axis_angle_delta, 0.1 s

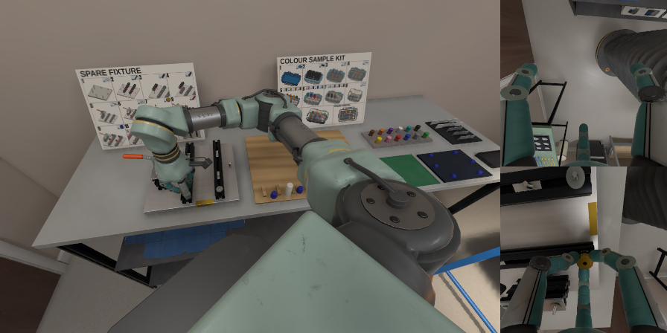R 460 -125 70, 1 0 -100, -35 94 0, 18, tips 0 -15 145, 17 9 146, -14 9 145. L 307 334 323, 0 0 -100, 0 -100 0, 142, tips 0 82 147, 71 -41 147, -71 -41 147. Base. Head -43 49. Camera 83 -52 552, 48 -45 -75, -68 -74 0

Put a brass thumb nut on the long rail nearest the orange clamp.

right position: -0.2 0.0 -0.1; rotation: 0.00 0.00 -1.00 31.6; gripper: 0.3; thumb: 0.1 2.1 -1.3; index: -3.1 -1.7 -2.2; middle: 3.0 -1.4 -2.2
left position: 0.0 0.0 0.0; rotation: 0.59 -0.81 0.02 0.1
base: 0.0 0.0 0.0
